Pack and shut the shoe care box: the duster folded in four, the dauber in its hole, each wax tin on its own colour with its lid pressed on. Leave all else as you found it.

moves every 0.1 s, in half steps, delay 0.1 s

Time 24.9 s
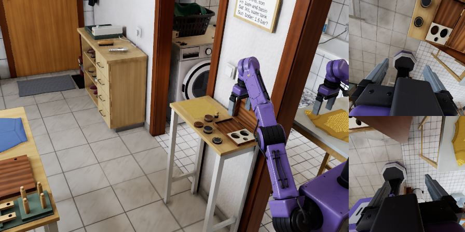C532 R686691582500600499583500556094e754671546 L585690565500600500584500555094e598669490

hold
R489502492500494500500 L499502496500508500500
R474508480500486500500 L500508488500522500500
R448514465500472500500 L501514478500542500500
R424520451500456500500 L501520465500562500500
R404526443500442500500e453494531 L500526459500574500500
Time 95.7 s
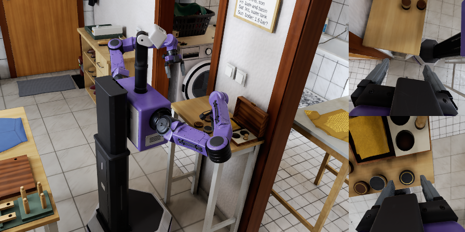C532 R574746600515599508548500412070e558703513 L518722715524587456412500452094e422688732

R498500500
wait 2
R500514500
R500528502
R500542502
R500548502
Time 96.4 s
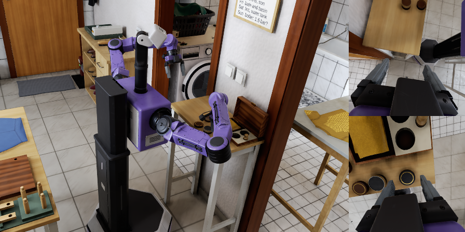C532 R574748601515599508548500412070e558704513 L518722715525586456412500452094e422688732

R500544502
R500536500
R498522500
hold
R500504500
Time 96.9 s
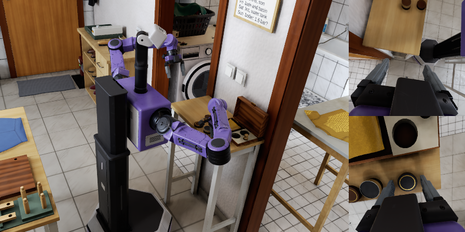C532 R573756601515599508548500412070e558706512 L518722715525587456412500452094e422688732

hold
hold
R500500500500500500460
R500500500500500500460
R500500500500500500460
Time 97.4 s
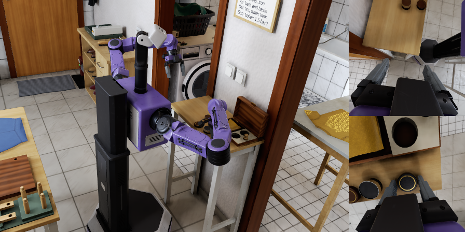C532 R573757601515599508548500412053e558706512 L518722715525587456412500452094e422688732

R500500500500500500490
R500500500500500500490
R500500500500500500490
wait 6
R500482500
R500460502
R496428509500498500500
R489410524500496500500
R475418552498490500500e523422548
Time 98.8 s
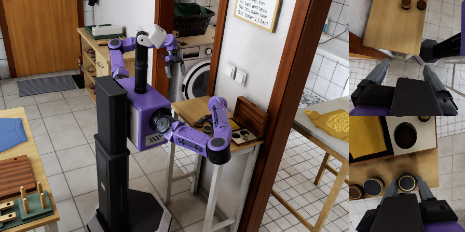C532 R573751601515599508548500412053e558704513 L518722715524587456412500452094e422688732

R461442580500486500500
R453482598500482502500
R450514600502482502500
R464536576502486500500
R478546545
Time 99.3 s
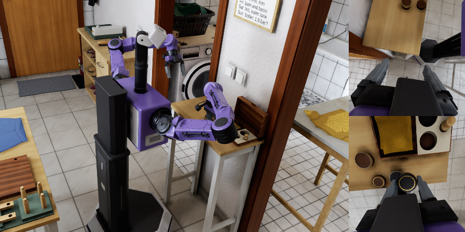C532 R566741616514599508556499417053e564687527 L518722715524587456412500452094e422688732

R492536519502496500500
hold
hold
hold
hold
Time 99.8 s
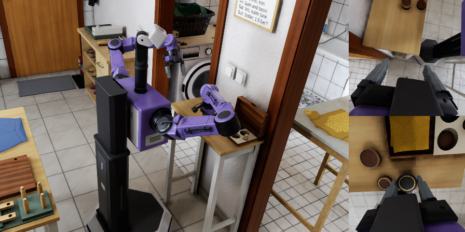C532 R564747622513599509559500419053e567685533 L518722715524587456412500452094e422688732

hold
hold
R496504499
R492506498
R492510500
R496510499
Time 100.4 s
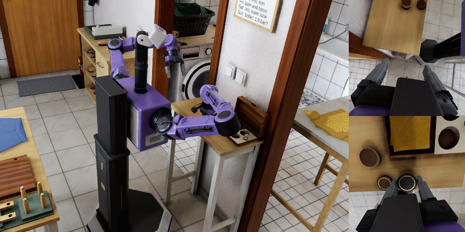C532 R563748622513599509559500419053e567685533 L518722715524586456412500452094e422688732

R498512500
R500512500
R500514500
R498514500
R498514500
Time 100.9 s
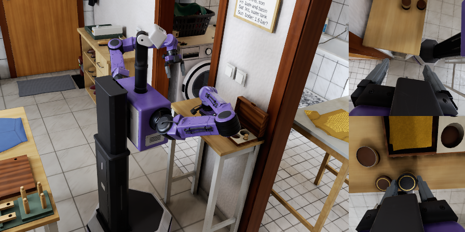C532 R563751622513599509559500419053e567685534 L518722715524587456412500452094e422688732

R498514500
R498514500e506512501
R500512500
R500510500
R500514500
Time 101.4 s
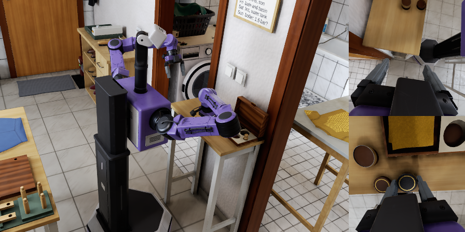C532 R562753622514599510559500419053e568687534 L518722715525586456412500452094e422688732

R500516500
R500516500
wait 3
R500494498
R502472498
R515438497500498502500
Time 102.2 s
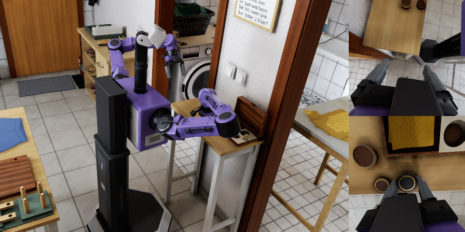C532 R562753622514599510559500419053e568687534 L518722715525586456412500452094e422688732

R531412496
R562420495500494500500e491498484
R593444493500492500500
R619470490500492500500
R629486488500492500500
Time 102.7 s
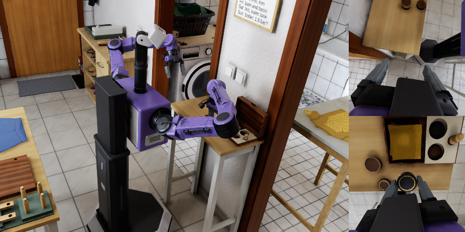C532 R573739621512599510562500421053e566686531 L518722715525586456412501452094e422688732

R632496485500490498500
R630500484500490498500
R632504487500490498500e517520516
R627508490500492498500e520518523
R601516495498492498500
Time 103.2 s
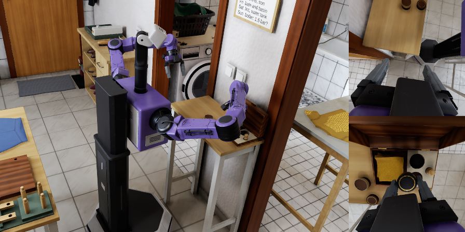C532 R603739618511599511567501426053e569690532 L518722715525587456412500452094e422688732

R568522496
R535518497
R515510499
hold
hold
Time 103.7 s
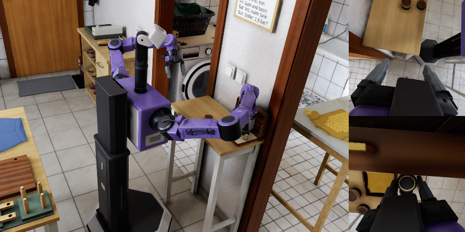C532 R612742617512599511569500428053e570692535 L518722715525587456412500452094e422688732

hold
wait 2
R504518503
R507536504
R507546504
R504544501
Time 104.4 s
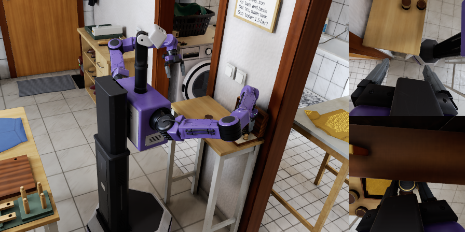C532 R612745618512599511569500428053e571692535 L518722715525587456412500452094e422688732

R500536498
R500528498
R500518498
hold
hold
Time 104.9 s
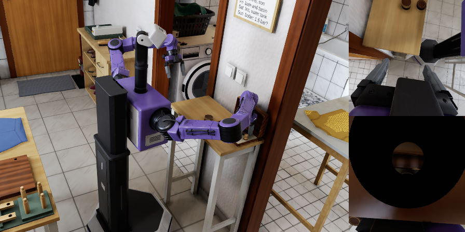C532 R613752618512599511569500428053e571694535 L518722715525587456412500452094e422688732

hold
hold
R500500500500500500514
R500500500500500500511
hold
hold
